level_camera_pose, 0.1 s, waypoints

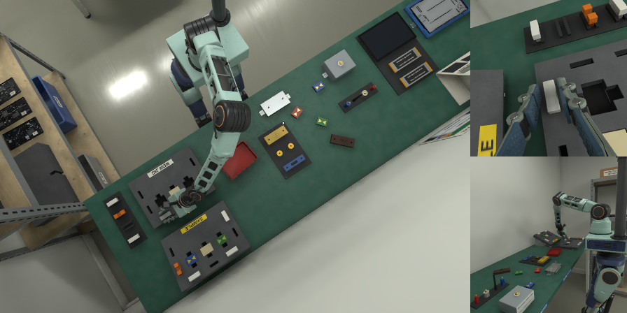R -306 1239 -117, -61 68 -40, -55 1 84, 28. Base. Camera 2123, 0 99 12, 100 0 0
R424810221439568460445501584028 B500500500

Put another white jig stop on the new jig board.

R415805214438568460446500584036 B501500501
